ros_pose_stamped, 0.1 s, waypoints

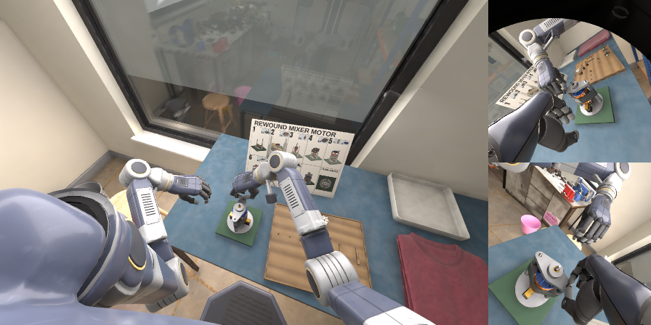R 426 146 134, 0 0 -100, -25 97 0, 0, tips 18 36 105, 19 57 108, 6 45 72, -10 41 64, -22 40 57. L 350 286 154, 10 -18 -98, -46 87 -21, 19, tips 15 -30 125, 21 -64 125, 4 -65 126, -12 -65 122, -28 -67 109. Base. Camera 105 28 764, 60 22 -77, 34 -94 0
right_pose: {position: {x: 0.4259, y: 0.1462, z: 0.1335}, orientation: {x: 0.125, y: -0.992, z: -0.001, w: 0.001}}
right_gripper: {position: 0.0000}
right_thumb: {thumb_x: 0.0179, thumb_y: 0.0361, thumb_z: 0.1055}
right_index: {index_x: 0.0185, index_y: 0.0569, index_z: 0.1084}
right_middle: {middle_x: 0.0062, middle_y: 0.0446, middle_z: 0.0718}
right_ring: {ring_x: -0.0101, ring_y: 0.0412, ring_z: 0.0641}
right_little: {little_x: -0.0216, little_y: 0.0401, little_z: 0.0574}
left_pose: {position: {x: 0.3496, y: 0.2865, z: 0.1540}, orientation: {x: -0.239, y: 0.965, z: -0.100, w: 0.027}}
left_gripper: {position: 0.0194}
left_thumb: {thumb_x: 0.0150, thumb_y: -0.0299, thumb_z: 0.1246}
left_index: {index_x: 0.0210, index_y: -0.0640, index_z: 0.1253}
left_middle: {middle_x: 0.0041, middle_y: -0.0645, middle_z: 0.1255}
left_ring: {ring_x: -0.0124, ring_y: -0.0652, ring_z: 0.1217}
left_little: {little_x: -0.0276, little_y: -0.0674, little_z: 0.1095}
base: {forward: 0.0000, left: 0.0000, turn_left: 0.000}

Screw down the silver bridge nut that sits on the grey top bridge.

right_pose: {position: {x: 0.4260, y: 0.1455, z: 0.1338}, orientation: {x: 0.121, y: -0.993, z: 0.003, w: -0.001}}
right_gripper: {position: 0.0040}
right_thumb: {thumb_x: 0.0126, thumb_y: 0.0338, thumb_z: 0.1047}
right_index: {index_x: 0.0232, index_y: 0.0602, index_z: 0.1076}
right_middle: {middle_x: 0.0062, middle_y: 0.0446, middle_z: 0.0710}
right_ring: {ring_x: -0.0101, ring_y: 0.0412, ring_z: 0.0633}
right_little: {little_x: -0.0213, little_y: 0.0401, little_z: 0.0567}
left_pose: {position: {x: 0.3498, y: 0.2860, z: 0.1541}, orientation: {x: -0.245, y: 0.964, z: -0.098, w: 0.028}}
left_thumb: {thumb_x: 0.0151, thumb_y: -0.0295, thumb_z: 0.1247}
left_index: {index_x: 0.0210, index_y: -0.0641, index_z: 0.1253}
left_middle: {middle_x: 0.0041, middle_y: -0.0644, middle_z: 0.1261}
left_ring: {ring_x: -0.0125, ring_y: -0.0657, ring_z: 0.1217}
left_little: {little_x: -0.0275, little_y: -0.0673, little_z: 0.1094}
base: {forward: 0.0003, left: 0.0001, turn_left: 0.000}
